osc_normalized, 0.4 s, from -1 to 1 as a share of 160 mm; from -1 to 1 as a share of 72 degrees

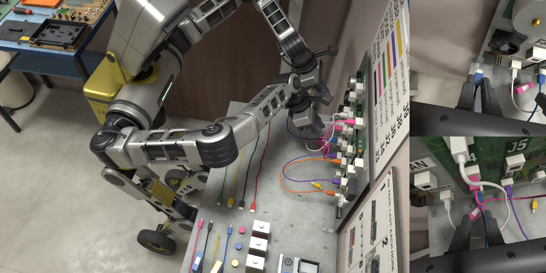R 564 76 108, 58 4 -82, 7 -100 0, 23. L 558 215 124, 58 4 -82, 7 -100 0, 12. Base. Camera 491 -594 939, -25 54 -81, 94 32 -8

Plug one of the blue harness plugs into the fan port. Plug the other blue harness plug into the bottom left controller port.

[-0.349, -0.165, 0.047, 0.000, 0.000, 0.000, 0.59, 0.046, -0.101, 0.109, 0.000, 0.000, 0.000, 1.00, 0.000, 0.000, 0.000]
